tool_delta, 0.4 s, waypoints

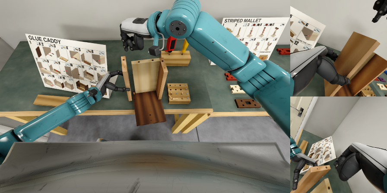R -64 319 366, -32 94 12, -76 -33 56, 0, tips 21 44 80, 18 47 124, 6 44 75. L -91 496 342, 92 34 18, 19 0 -98, 73, tips 16 -4 125, 21 -91 126, 5 -92 126. Base. Head 0 62. Camera 1473, 0 88 47, 100 0 0

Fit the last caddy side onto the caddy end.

R500500500500500500500t500501500i500500500m500500500 L501502514500501501486t504450489i499534496m500519498 B500500500
